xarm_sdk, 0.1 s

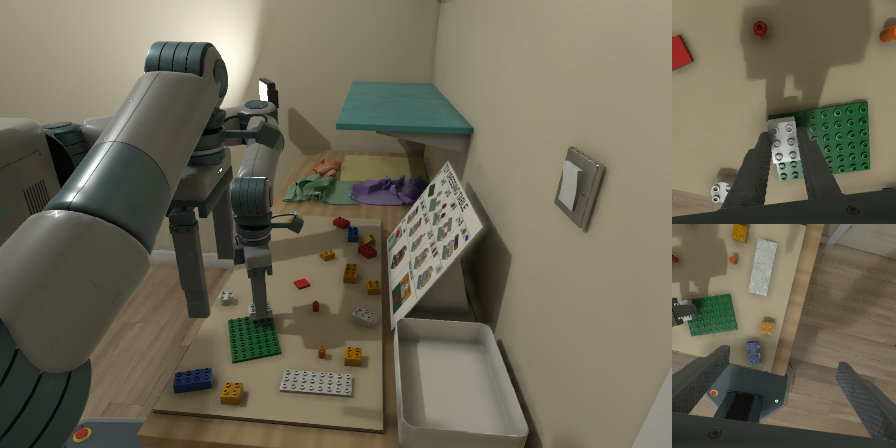R 497 -163 1069, 0 0 -100, 0 -100 0, 128. L 504 86 828, 0 0 -100, 29 -96 0, 30. Base. Camera 658 -642 1384, 1 90 -44, 100 0 2
right.set_servo_cartesian([496.6, -162.7, 1069.1, 180.0, 0.1, 0.0])
right.set_gripper_position(850)
left.set_servo_cartesian([503.8, 85.8, 828.0, 180.0, 0.0, 16.8])
left.set_gripper_position(201)
base.move(0.0, 0.0, 0.0)

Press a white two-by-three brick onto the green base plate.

left.set_servo_cartesian([503.7, 86.8, 828.1, 180.0, 0.0, 16.8])
left.set_gripper_position(0)
base.move(0.2, 0.1, 0.0)
